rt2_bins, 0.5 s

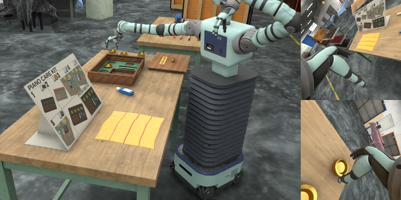R 399 -792 46, -12 -13 -98, 71 -70 0, 72, tips 13 -3 104, 17 82 105, 3 82 105. L 378 267 403, 1 -1 -100, -97 -26 -1, 81, tips 13 10 103, 18 -89 104, 3 -90 105. Base. Camera 1431 1215 725, -52 -73 -45, -83 56 4

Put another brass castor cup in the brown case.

0 128 129 119 128 128 128 27 128 128 128 128 128 128 128 128 128 128 128 128 128 128 128 0 128 128 128 128 128 128 128 128 128 128 128 128
